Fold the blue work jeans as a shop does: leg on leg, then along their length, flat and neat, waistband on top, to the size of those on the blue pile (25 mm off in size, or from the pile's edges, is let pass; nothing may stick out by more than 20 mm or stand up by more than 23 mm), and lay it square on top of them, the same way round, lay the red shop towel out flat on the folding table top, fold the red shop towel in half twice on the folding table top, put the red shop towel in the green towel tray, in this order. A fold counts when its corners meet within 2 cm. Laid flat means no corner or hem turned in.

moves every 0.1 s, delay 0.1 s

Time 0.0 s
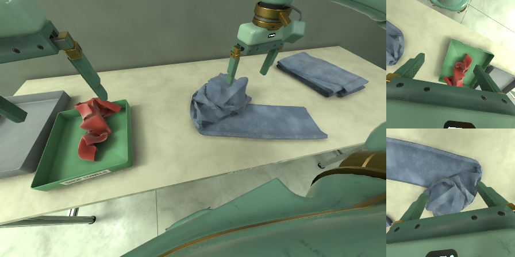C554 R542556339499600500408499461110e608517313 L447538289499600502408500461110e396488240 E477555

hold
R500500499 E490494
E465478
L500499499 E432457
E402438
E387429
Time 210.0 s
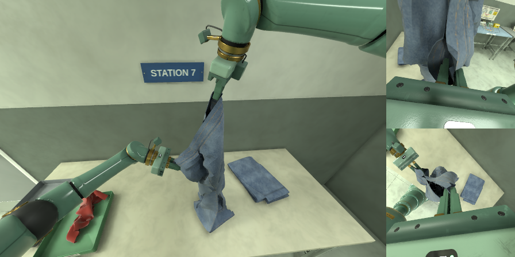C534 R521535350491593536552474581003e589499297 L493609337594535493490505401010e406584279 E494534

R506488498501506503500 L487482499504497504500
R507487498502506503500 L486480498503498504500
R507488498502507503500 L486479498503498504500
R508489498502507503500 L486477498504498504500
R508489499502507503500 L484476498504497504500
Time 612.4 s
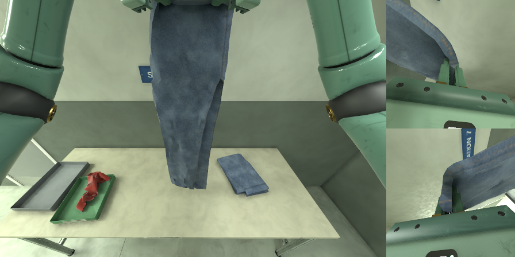C536 R515482371452524584501596473009e582527307 L485479372548522585500403525008e420527305 E500537

hold
hold
hold
hold
hold
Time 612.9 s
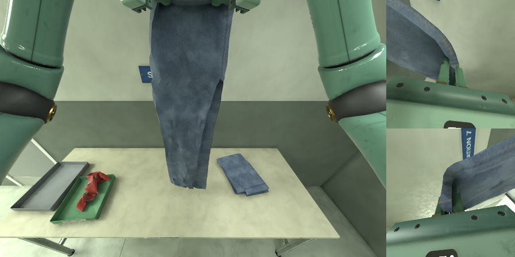C536 R515482371452524584501596473009e582527307 L485479372548522585500403525008e420527305 E500537

hold
hold
hold
hold
hold
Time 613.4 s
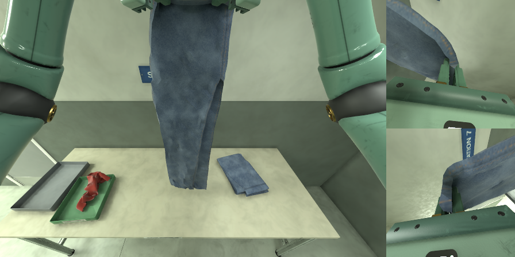C536 R515482371452524584501596473009e582527307 L485479372548522585500403525008e420527305 E500537

hold
hold
hold
hold
hold
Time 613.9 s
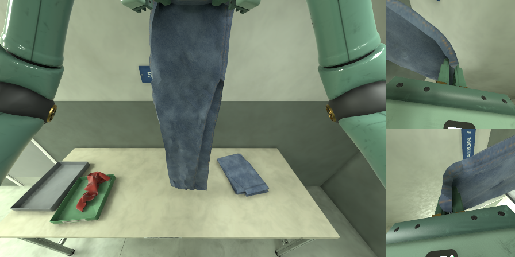C536 R515482371452524585501596473009e582527307 L485479372548522585500403525008e420527305 E500537

hold
hold
hold
hold
hold
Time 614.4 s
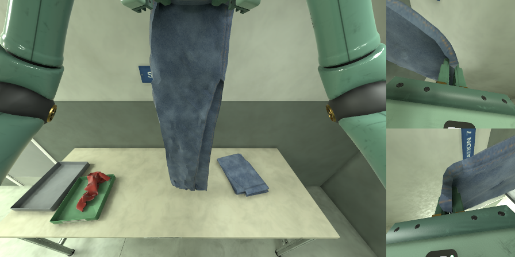C536 R515482371452524585501596473009e582527307 L485479372548522585500403525008e420527305 E500537

hold
hold
hold
hold
hold
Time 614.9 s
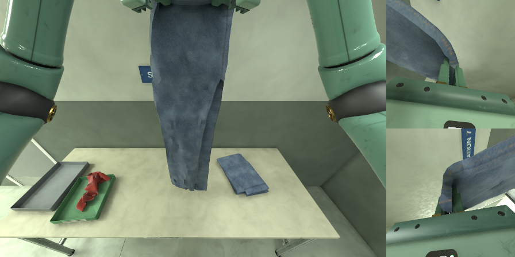C536 R515482371452524585501596473009e582527307 L485479372548522585500403525008e420527305 E500537

hold
hold
hold
hold
hold
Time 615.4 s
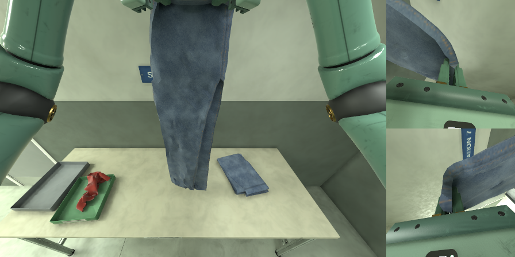C536 R515482371452524584501596473009e582527307 L485479372548522585500403525008e420527305 E500537

hold
hold
hold
hold
hold
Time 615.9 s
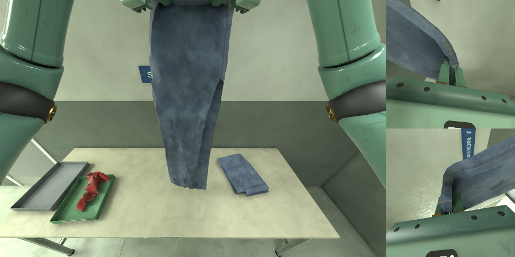C536 R515482371452524584501596473009e582527307 L485479372548522585500403525008e420527305 E500537

hold
hold
hold
hold
hold
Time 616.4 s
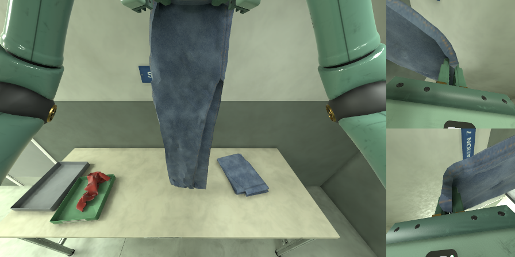C536 R515482371452524584501596473009e582527307 L485479372548522585500403525008e420527305 E500537

hold
hold
hold
hold
hold
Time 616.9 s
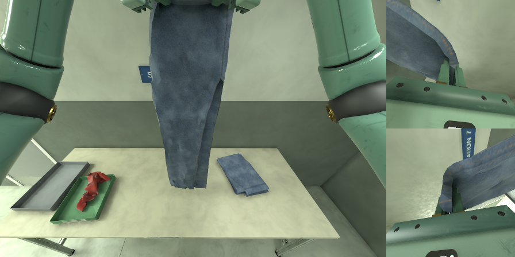C536 R515482371452524584501596473009e582527307 L485479372548522585500403525008e420527305 E500537

hold
hold
hold
hold
hold
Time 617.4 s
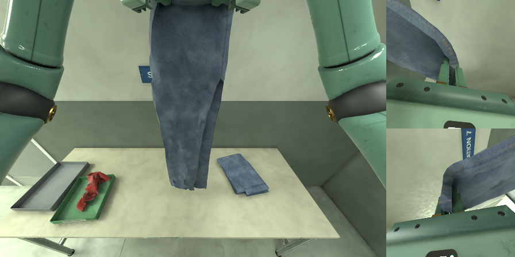C536 R515482371452524584501596473009e582527307 L485479372548522585500403525008e420527305 E500537

hold
hold
hold
hold
hold
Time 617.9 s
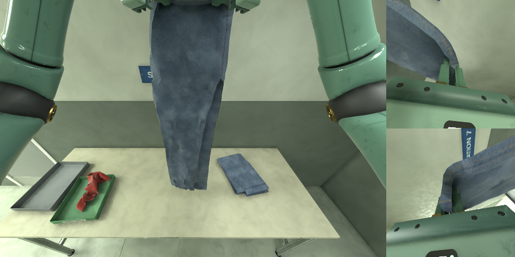C536 R515482371452524585501596473009e582527307 L485479372548522585500403525008e420527305 E500537

hold
hold
hold
hold
hold
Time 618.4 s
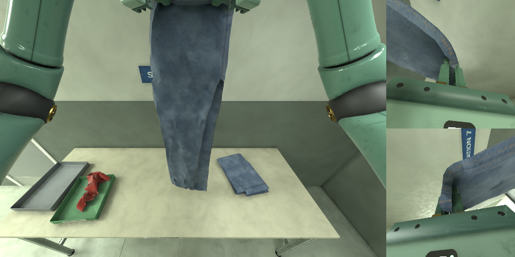C536 R515482371452524585501596473009e582527307 L485479372548522585500403525008e420527305 E500537

hold
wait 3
R500500498500500501500 L500498498500500501500
R500500498500500502500 L500497498500500502500
R500500498501500502500 L500497498501500502500
R500500497501500502500 L501497498501500502500
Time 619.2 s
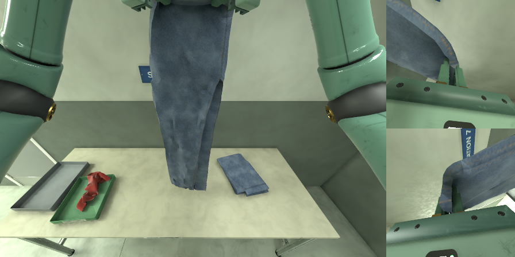C536 R515482371452523584499596473009e582528307 L485479372547524585503403525008e421526304 E500537

R500500497500500503500 L500497498501500502500
R500500498500500503500 L499496498501500502500
R500500499500500502500 L499497498501500502500
R500500498501500502500 L499497498500500503500
R500500498501500502500 L499497498500500503500
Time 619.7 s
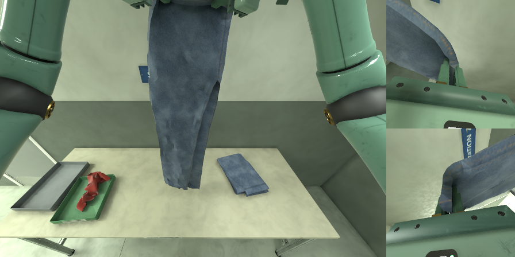C536 R515483371451521584494596473009e583530307 L485478372546526585507404526008e421524304 E500537

R501500499500500503500 L500496498501500502500
R501500499500500503500 L501497498501500502500
R501500499 L500497498501500502500
R501500499500500501500
hold
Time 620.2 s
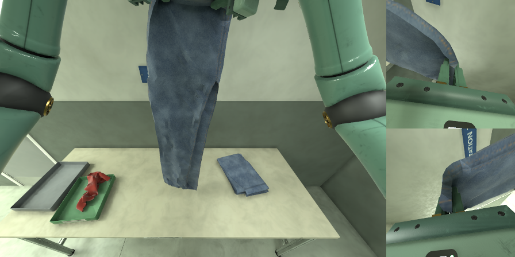C536 R515483371450519584491596473009e583531307 L485478372545527585510404526008e422523304 E500537

hold
hold
hold
hold
hold
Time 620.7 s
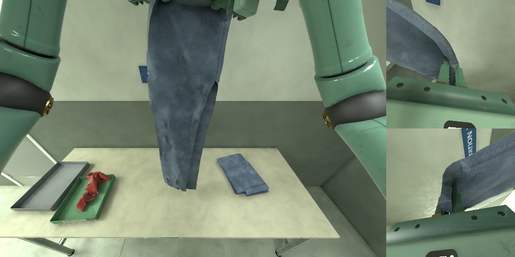C536 R515484371449519584491596473009e583531307 L485478372545527585510404526008e422523304 E500537

hold
hold
hold
hold
hold
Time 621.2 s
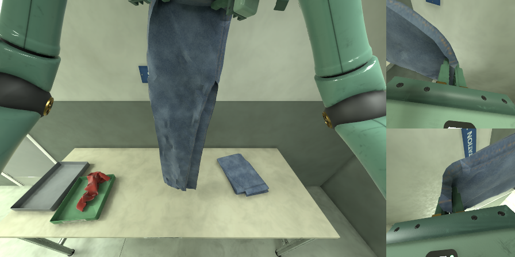C536 R515484371450519584491596473009e583531307 L485478372545527585510404526008e422523304 E500537

hold
hold
hold
hold
hold
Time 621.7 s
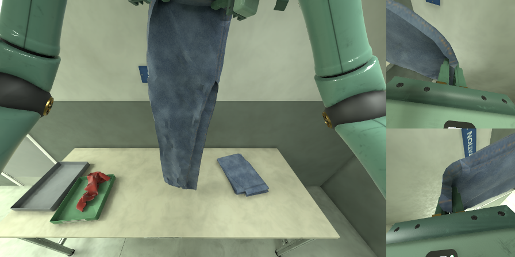C536 R515484371450519584491596473009e583531307 L485478372545527585510404526008e422523304 E500537

hold
hold
hold
hold
hold
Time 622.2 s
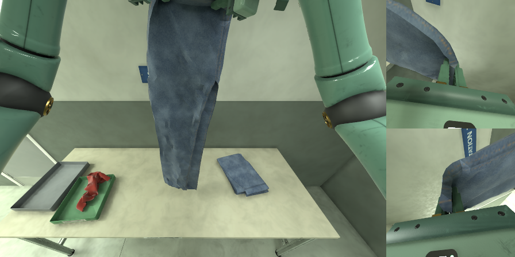C536 R515484371450519584491596473009e583531307 L485478372545527585510404526008e422523304 E500537

hold
hold
hold
hold
hold
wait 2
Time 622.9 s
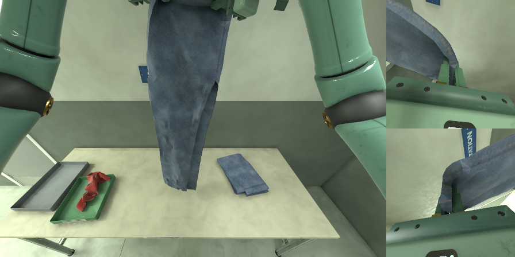C536 R515484371450519584491596473009e583531307 L485478372545527585510404526008e422523304 E500537

hold
hold
hold
hold
hold
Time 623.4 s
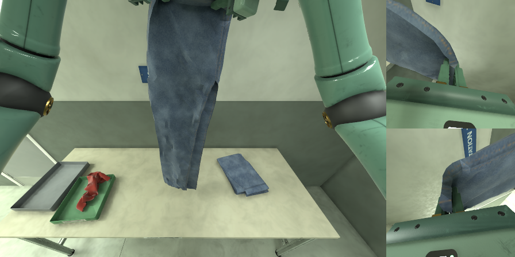C536 R515484371450519584491596473009e583531307 L485478372545527585510404526008e422523304 E500537

hold
hold
hold
hold
R501500503501500499500 L500500503501500499500
R502501509501500498500 L501502508501499498500
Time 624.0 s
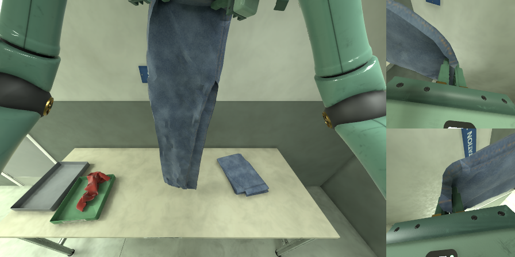C536 R515484372450519584491596473009e583531307 L485478373546527585510404525008e422523304 E500537

R502502512500500497500 L500504512501499497500
R501502513500500497500 L499505513
R500502513501500497500 L499505513501500497500
R499501513501501497500 L499504512501500497500
R500501512500501497500 L499504510501500497500
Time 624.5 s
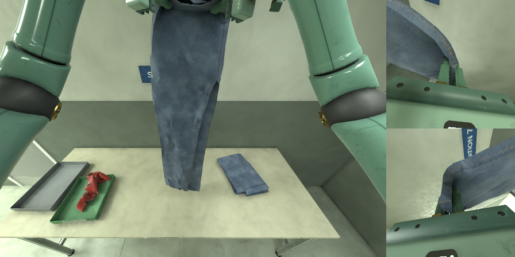C536 R515485380451522584496596473009e580530308 L485481380546525585505403525008e424526305 E500537

R501501511500500497500 L499504510501499497500
R502501511501500497500 L500504511501499497500
R503501511 L500504511
R502501507501500498500 L500502507501500498500
hold
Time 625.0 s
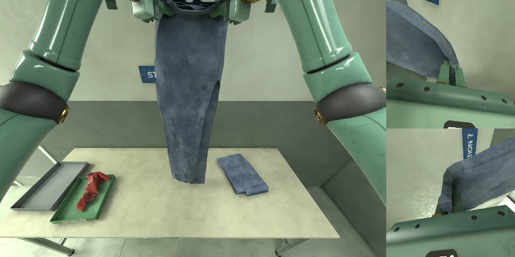C536 R516487386451524584501596473009e577529308 L485484386547523585501403525008e425528306 E500537

hold
hold
R501498497
hold
hold
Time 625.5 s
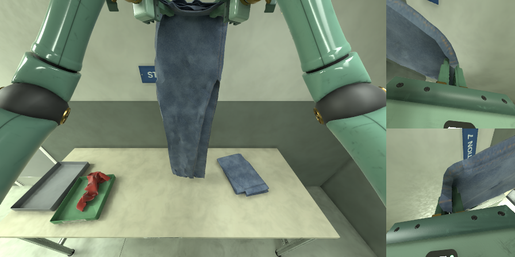C536 R516487386452524584501596473009e577529308 L485484386547522585500403525008e425529306 E500537

hold
hold
hold
hold
hold
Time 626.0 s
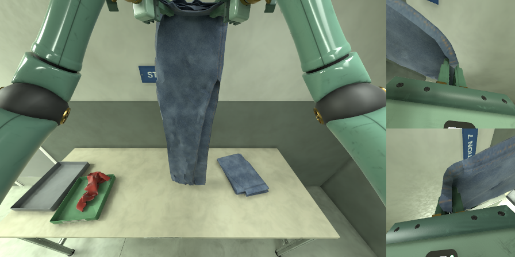C536 R516487386451524584501596473009e577529308 L485484386547522585500403525008e425529306 E500537

hold
hold
hold
hold
hold
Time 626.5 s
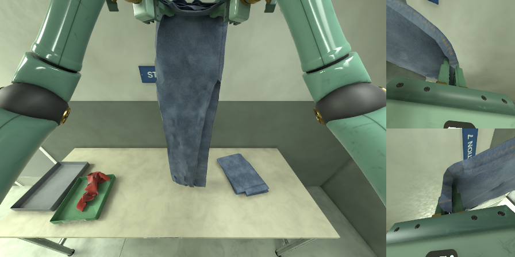C536 R516487386451524584501596473009e577529308 L485484386547522585500403525008e425529306 E500537

hold
hold
hold
hold
hold
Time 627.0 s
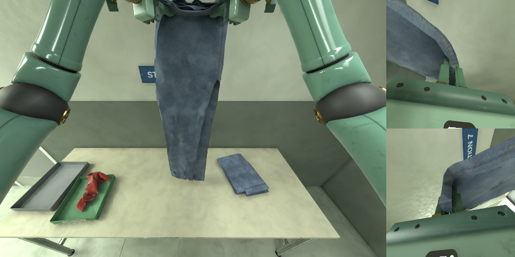C536 R516487386451524584501596473009e577529308 L485484386547522585500403525008e425529306 E500537

hold
hold
hold
hold
hold
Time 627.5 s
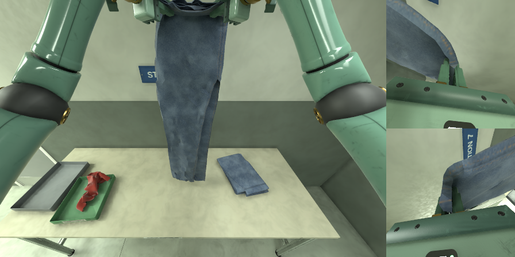C536 R516487386451524584501596473009e577529308 L485484386547522585500403525008e425529306 E500537

hold
hold
hold
hold
hold
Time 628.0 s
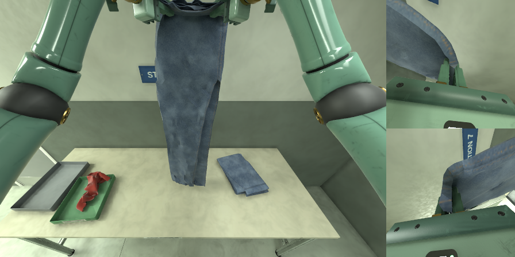C536 R516487386451524584501596473009e577529308 L485484386547522585500403525008e425529306 E500537

hold
hold
hold
hold
hold
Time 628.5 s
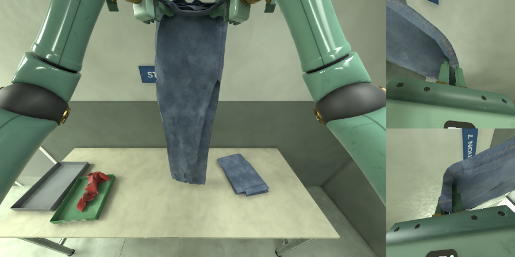C536 R516487386451524584501596473009e577529308 L485484386547522585500403525008e425529306 E500537

hold
hold
hold
hold
hold
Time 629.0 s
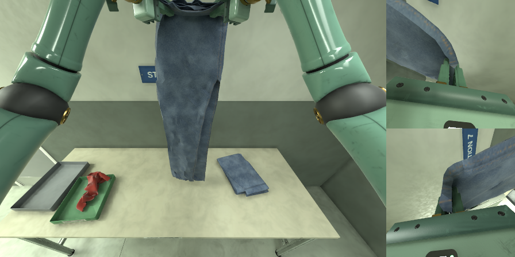C536 R516487386451524584501596473009e577529308 L485484386547522585500403525008e425529306 E500537

hold
hold
hold
hold
hold
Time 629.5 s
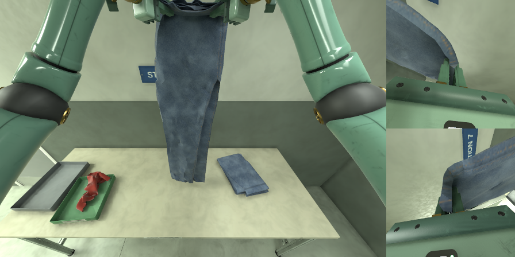C536 R516487386451524584501596473009e577529308 L485484386547522585500403525008e425529306 E500537

hold
hold
hold
hold
hold
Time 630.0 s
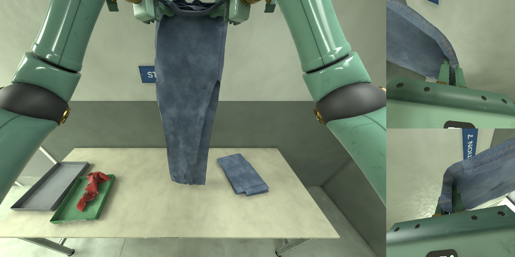C536 R516487386451524584501596473009e577529308 L485484386547522585500403525008e425529306 E500537

hold
hold
hold
hold
hold
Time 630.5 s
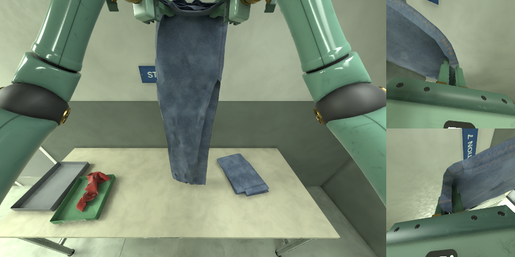C536 R516487386451524584501596473009e577529308 L485484386547522585500403525008e425529306 E500537

hold
hold
hold
hold
hold
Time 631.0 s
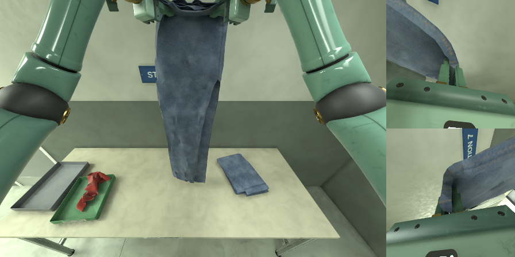C536 R516487386451524584501596473009e577529308 L485484386547522585500403525008e425529306 E500537

hold
hold
hold
hold
hold
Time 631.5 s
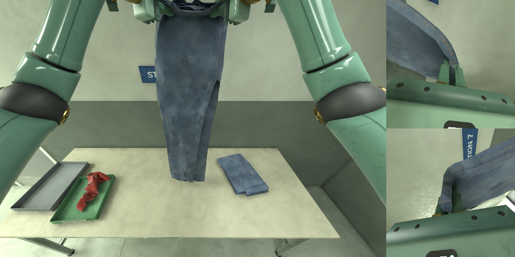C536 R516487386451524584501596473009e577529308 L485484386547522585500403525008e425529306 E500537

hold
hold
hold
hold
hold
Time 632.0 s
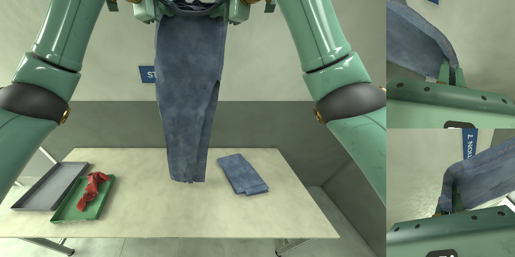C536 R516487386451524584501596473009e577529308 L485484386547522585500403525008e425529306 E500537

hold
hold
hold
hold
hold
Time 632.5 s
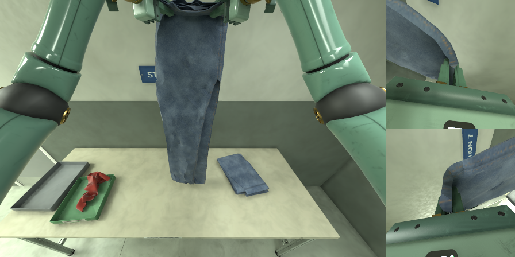C536 R516487386451524584501596473009e577529308 L485484386547522585500403525008e425529306 E500537

hold
hold
hold
hold
hold
